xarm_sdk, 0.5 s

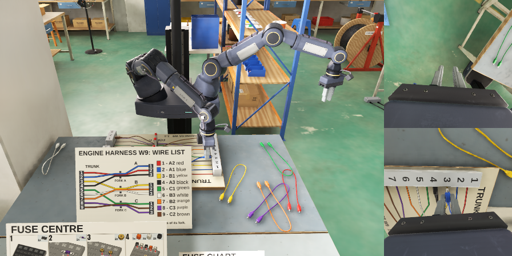R 489 143 76, -1 0 -100, 99 10 -1, 11. L 231 759 233, 0 0 -100, 37 -93 0, 23. Base. Camera 1552 61 878, -85 1 -52, 2 100 0
right.set_servo_cartesian([488.6, 142.7, 75.8, -179.6, 0.1, 95.9])
right.set_gripper_position(89)
left.set_servo_cartesian([231.2, 759.0, 232.6, 180.0, -0.1, 21.9])
left.set_gripper_position(180)
base.move(0.0, 0.0, 0.0)

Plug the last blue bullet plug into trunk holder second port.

right.set_servo_cartesian([517.4, 131.5, 48.0, -179.9, 0.3, 90.0])
right.set_gripper_position(4)
left.set_servo_cartesian([231.1, 759.0, 232.4, 180.0, -0.1, 21.9])
base.move(0.0, 0.1, 0.0)
